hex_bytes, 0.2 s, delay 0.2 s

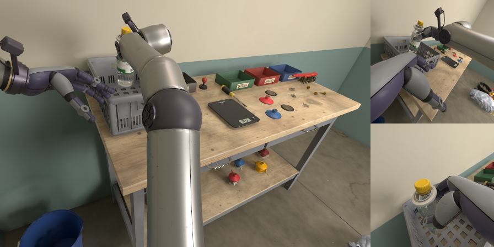R -180 255 760, -72 59 38, 39 -11 91, 54, tips 17 10 137, 25 80 138, 6 82 138, -14 76 134. L -179 280 440, 79 62 -2, -3 1 -100, 104, tips 17 9 137, 28 -111 139, 5 -112 138, -17 -112 134. Camera 535, 7 58 81, 99 -11 0

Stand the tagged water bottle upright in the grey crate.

71F8009288267A8841A0A800800800800800800800800800800800800800800800800800800057800800800800800800800800800800800800
